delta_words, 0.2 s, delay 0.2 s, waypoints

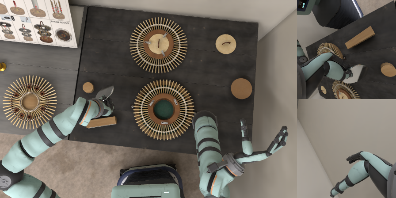R 296 699 23, 17 -17 97, 90 -37 -23, 81, tips 13 -10 103, 18 89 104, 3 89 105. L -166 1007 137, -7 71 70, -60 -59 53, 0, tips 13 -34 105, 19 -44 105, 3 -46 105. Base. Camera 1137, 0 99 13, 100 0 0

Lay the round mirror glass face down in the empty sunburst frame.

R right 0 tipaway 0 L right 78 up 19 near 33 tipnear 9 ccw 6 tipright 32t502486495i499508496m500503498 B500499500
